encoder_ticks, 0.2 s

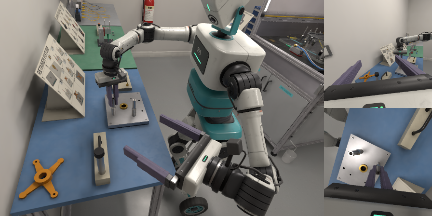R joints 88 4 -87 66 -93 92 -54, 518 14 103, 0 0 -100, 90 44 0, 15. L joints -12 47 61 106 -57 81 -45, 396 435 344, 73 -68 -7, -68 -73 2, 128. Torso joints 361. Base. Camera 445 761 709, -17 -75 -64, -99 13 11
3049,2090,1054,2797,992,3090,1437,15,1906,2584,2738,3249,1396,2966,1542,128,361,0,0,2048

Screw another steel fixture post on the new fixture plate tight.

3032,2087,1076,2798,968,3103,1745,0,1905,2581,2737,3248,1396,2967,1538,128,363,0,0,2048
